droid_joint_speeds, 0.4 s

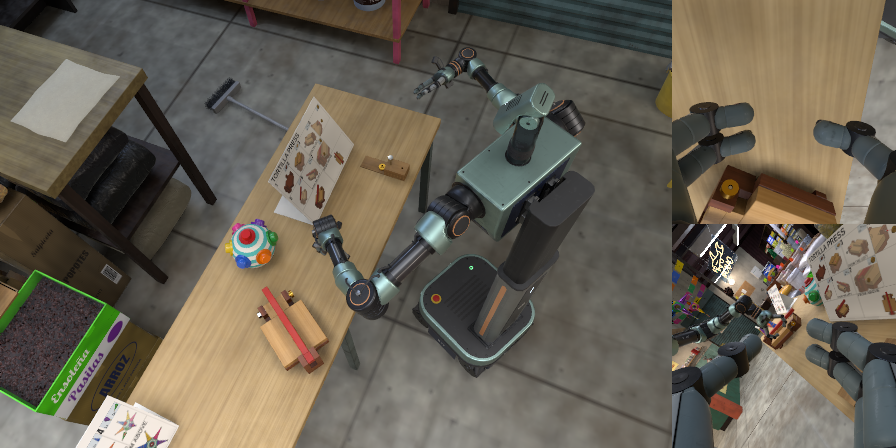R joints 37 19 54 105 -100 50, 589 -172 306, 1 100 0, 67 -1 -74, 35, tips 0 -27 145, 12 26 147, -12 25 147. L joints -20 73 110 67 -76 40, 371 472 135, 3 0 -100, -94 -35 -2, 42, tips 0 30 129, 12 -29 131, -12 -29 131. Torso joints 800. Base. Camera -339 801 1845, 41 -22 -88, -63 -77 -11

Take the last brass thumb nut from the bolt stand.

[-0.02, 0.00, 0.05, 0.01, 0.01, 0.02, 0.72, 0.000, 0.000, 0.000, 0.000, 0.000, 0.000, 0.000, 0.000, 0.000, -0.04, 0.05, 0.00, 0.03, 0.06, 0.02, 0.66, 0.000, 0.000, 0.000, 0.000, 0.000, 0.000, 0.000, 0.000, 0.000, 0.000, 0.184, -0.230, -0.260]
